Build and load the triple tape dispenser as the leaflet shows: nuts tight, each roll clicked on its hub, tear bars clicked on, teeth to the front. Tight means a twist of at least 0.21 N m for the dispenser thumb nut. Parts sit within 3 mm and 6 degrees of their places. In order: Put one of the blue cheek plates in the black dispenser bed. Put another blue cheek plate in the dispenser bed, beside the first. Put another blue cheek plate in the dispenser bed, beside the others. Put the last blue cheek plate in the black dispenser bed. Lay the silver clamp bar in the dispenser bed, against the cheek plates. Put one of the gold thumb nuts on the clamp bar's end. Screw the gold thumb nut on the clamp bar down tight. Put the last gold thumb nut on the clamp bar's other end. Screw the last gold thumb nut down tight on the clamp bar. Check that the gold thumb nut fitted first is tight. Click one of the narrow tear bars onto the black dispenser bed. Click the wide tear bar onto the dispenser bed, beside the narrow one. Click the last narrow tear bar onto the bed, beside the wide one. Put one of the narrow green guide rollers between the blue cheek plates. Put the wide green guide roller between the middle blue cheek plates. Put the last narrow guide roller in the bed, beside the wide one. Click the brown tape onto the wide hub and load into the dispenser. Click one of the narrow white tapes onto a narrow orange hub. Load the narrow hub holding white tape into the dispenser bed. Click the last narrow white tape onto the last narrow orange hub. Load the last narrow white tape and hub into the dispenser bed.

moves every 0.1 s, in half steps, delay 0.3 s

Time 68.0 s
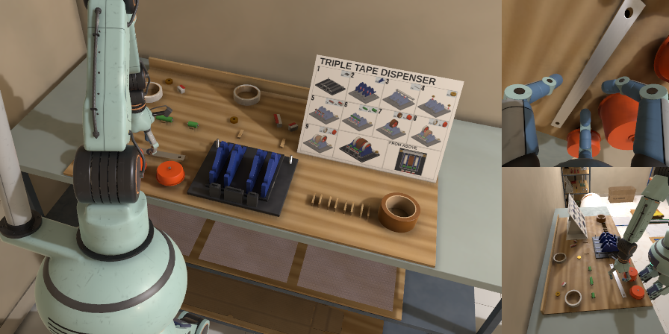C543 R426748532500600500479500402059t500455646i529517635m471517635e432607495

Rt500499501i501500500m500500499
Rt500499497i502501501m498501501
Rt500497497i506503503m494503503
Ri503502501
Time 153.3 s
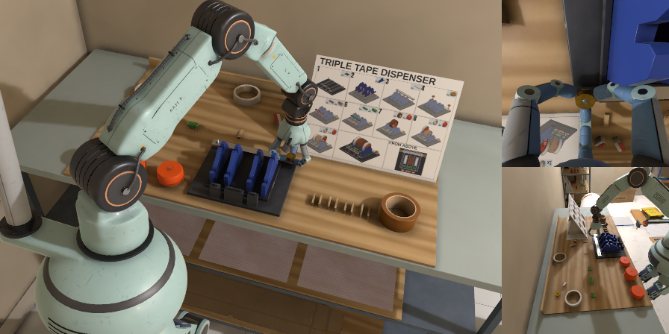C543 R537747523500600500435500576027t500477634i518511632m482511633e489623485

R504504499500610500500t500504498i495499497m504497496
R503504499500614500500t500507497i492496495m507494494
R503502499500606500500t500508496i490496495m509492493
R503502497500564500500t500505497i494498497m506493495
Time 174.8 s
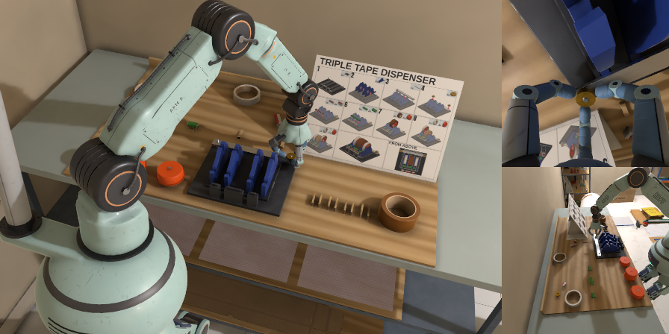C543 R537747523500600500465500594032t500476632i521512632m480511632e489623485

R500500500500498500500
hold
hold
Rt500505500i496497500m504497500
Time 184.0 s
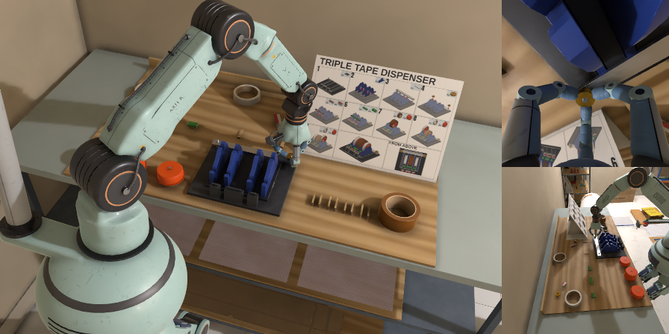C543 R537747523501600500499500600021t500481631i516509631m486510631e489623485

R500498500502516501500t500498500i501501500m498501500
Rt500496500i503502500m496502500
Rt500496500
hold
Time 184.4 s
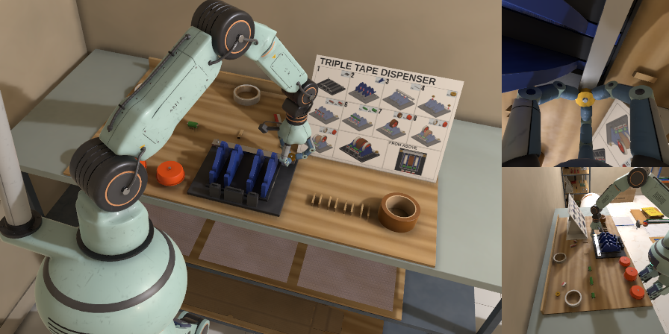C543 R538747523500600500551500586022t500480632i517509632m486510632e489623485

Rt500499500i501501500m497501500
Ri501501500m497501500
R500500500500486500500m497500501
R500500500500446500500i501501501m498500501
R500500500500408500500t500499501
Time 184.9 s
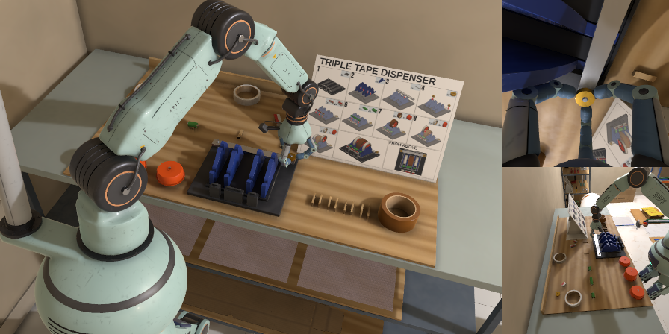C543 R538747523500600500551500586030t500476632i520511632m482512632e489622485

R500500500498394499500
R500500500498390499500
R497500501500390500500
R497500501500406500500
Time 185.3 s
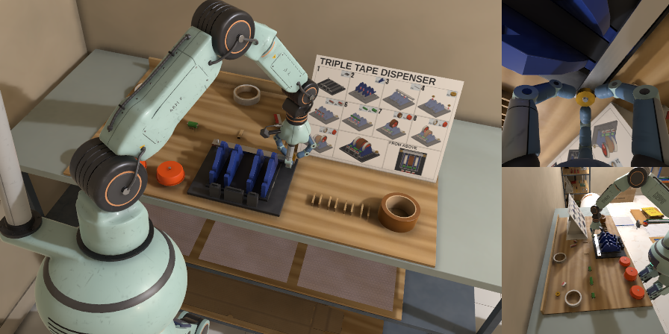C543 R538747523500600500516500599032t500476632i521512633m479512633e489622485

R500500500500446500500
R500500500
hold
Rt500506500i496497500m504497500
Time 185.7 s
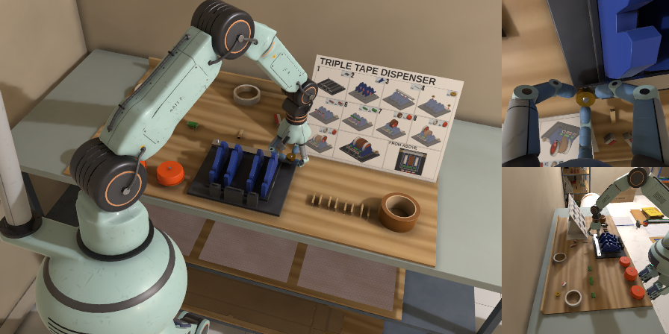C543 R537747523501600500441500581033t500475633i521512633m479512633e489622485

hold
Ri495497500m504497500
Rt500499500i495497500m505498500
R500500500500514500500i500500499m505498500
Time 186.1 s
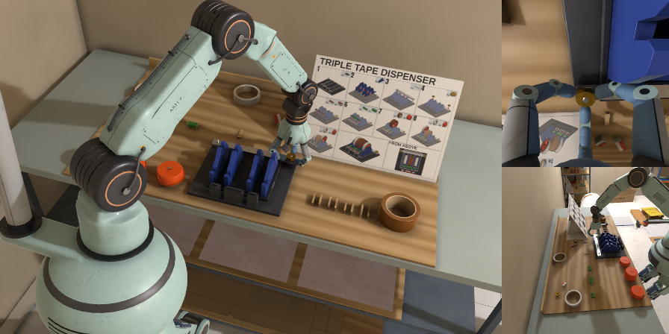C543 R537747523500600500435500576032t500476633i520512633m480512633e489622485

R500500500500554500500t500503497i495497496m505498497
R502500501500592500500t500509494i488494491m510494491
R502500501500606500500t500514492i481491487m515490487
R502500501500610500500m515490487
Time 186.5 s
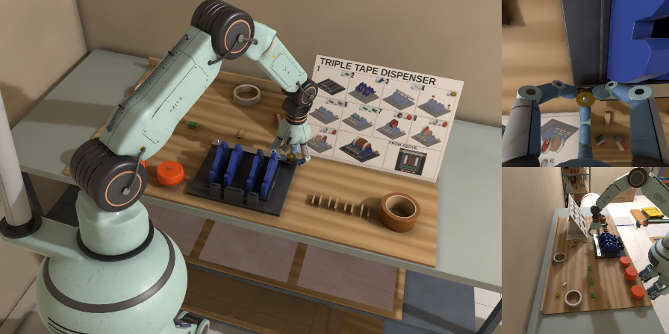C543 R537747523500600500439500579024t500479633i518510634m484509633e489622485

R502498501500608500500
R504498501500596500500t500508496i488494493m510493493
R504498501501554498500t500502499i497499499m503498499
Rt500498500i501501500m499501500
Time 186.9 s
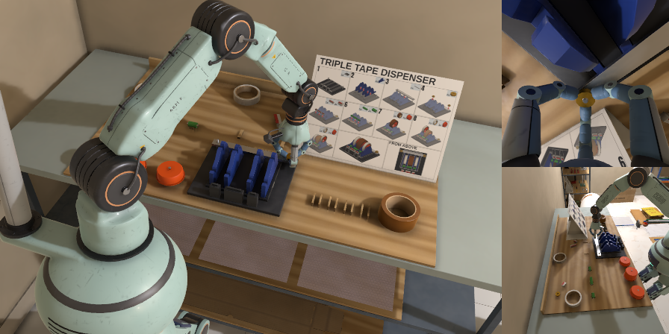C543 R537747523500600500509500600021t500481632i517508632m485509632e489623485

R502498501502502501500t500497500i503502500m497502500
Rt500497499i503502499m497502499
hold
hold
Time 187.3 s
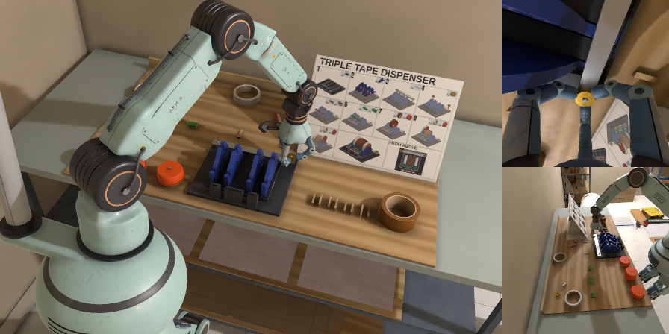C543 R538747523501600499551500586023t500479632i518508633m485509632e489623485

hold
R500500500500486500500t500500501i500502501m497501501
R500500500500444500500
R500500500498408499500
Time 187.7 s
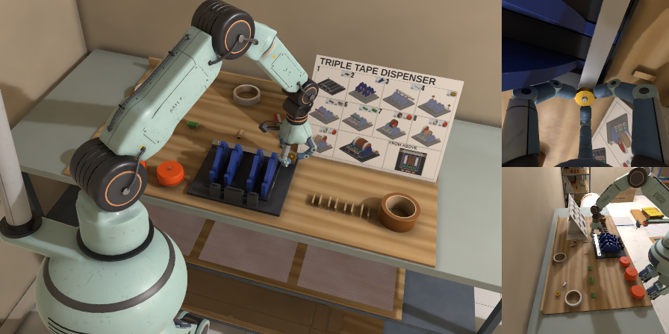C543 R538747523500600500551500586030t500476631i521510632m482511631e489622485

R498500499498394499500
R497500501500392500500t500499500
R497500501500392500500
R498500499500404500500
